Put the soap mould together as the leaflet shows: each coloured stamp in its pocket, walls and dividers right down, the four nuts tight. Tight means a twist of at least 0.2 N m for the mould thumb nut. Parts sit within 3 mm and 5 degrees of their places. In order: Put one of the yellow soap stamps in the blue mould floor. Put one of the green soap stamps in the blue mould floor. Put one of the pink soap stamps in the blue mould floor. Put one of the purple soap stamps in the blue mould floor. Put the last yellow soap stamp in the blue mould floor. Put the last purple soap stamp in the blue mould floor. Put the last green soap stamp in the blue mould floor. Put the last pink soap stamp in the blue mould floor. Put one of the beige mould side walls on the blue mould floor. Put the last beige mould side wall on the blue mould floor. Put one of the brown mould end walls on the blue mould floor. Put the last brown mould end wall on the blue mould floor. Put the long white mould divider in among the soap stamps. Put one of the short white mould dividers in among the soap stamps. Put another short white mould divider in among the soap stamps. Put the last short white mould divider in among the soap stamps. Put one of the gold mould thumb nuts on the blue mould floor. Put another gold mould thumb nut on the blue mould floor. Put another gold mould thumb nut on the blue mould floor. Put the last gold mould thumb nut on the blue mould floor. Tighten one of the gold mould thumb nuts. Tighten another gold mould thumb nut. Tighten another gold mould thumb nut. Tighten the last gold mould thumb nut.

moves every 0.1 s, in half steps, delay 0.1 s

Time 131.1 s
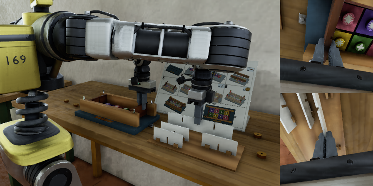C517 R554581422500600500557500582003e543509353 L505585466500600500418500558011e449508506

hold
hold
hold
R500496500 L500496500
R497480501 L500480500
R492458505 L497462503
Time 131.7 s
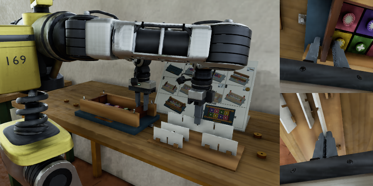C517 R554581422500600500557500582003e543509353 L505584466500600500418500558028e449508506

R471442521 L483454517
R448438538 L465456536
R425450553 L447466557
R413468562 L433478573
R408484564e510488576 L425486581e450492533
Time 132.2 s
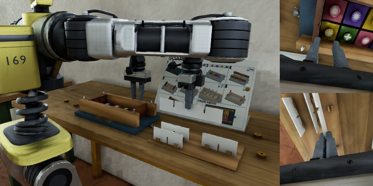C517 R544567429500600500557500582003e545505358 L499574473500600500418500558028e441501513

R406492566 L424488581
R406496566 L422486580
R406498566 L421488582
R408498566 L425488581
R408498566e479496603 L425490581
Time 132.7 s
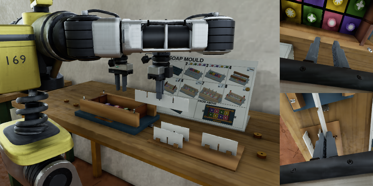C517 R520565447500600500557500582003e546504380 L479570495500600500418501558028e415498525

R408498566e474496601 L424490581
R408496566 L424490579
R406498566 L429492578
R406502566 L433496571
R411506563e444502590 L448500555
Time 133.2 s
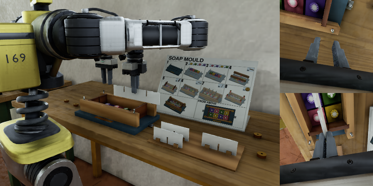C517 R495564465500600500557500582003e538504408 L459568517500600499418501558028e390498528

R417510557e442502577 L465506536
R440518542 L485506518
R463522525
R485516512
hold
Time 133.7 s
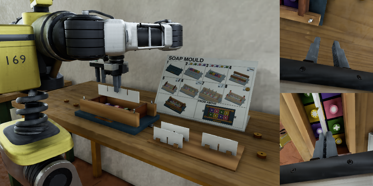C517 R477568478500600500557500582003e526506426 L451568525500600500418500558028e381499527

hold
hold
L500500500
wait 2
R501510498501502498500
R501520498
R501524498
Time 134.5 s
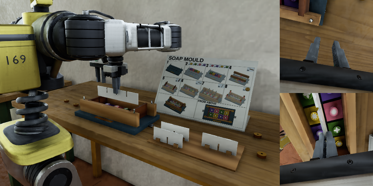C517 R477570478501600500557500582003e525507426 L451568525500600500418500558028e381499527

R502520501
R500512500
R500506500
hold
hold
R500516500
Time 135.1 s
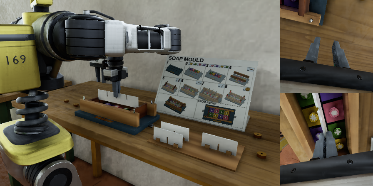C517 R477574478501600500558499582003e525509426 L451568525500600500418500558028e381499527

R500534500
R500544500
R500542500
R500536500
R500526500
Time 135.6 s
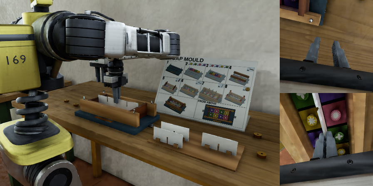C517 R477582479501600500558500582003e524514426 L451568525500600500418500558028e381499527

R500514500
hold
hold
hold
R501502498499500497514
R501502498499500497513
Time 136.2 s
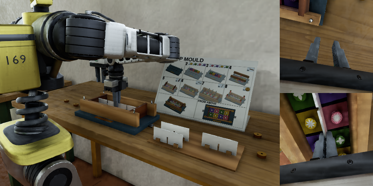C517 R477585479500600501558499582003e524516426 L451568525500600500418500558028e381499527

hold
hold
R500488500
R500470500
R500448500e503464503
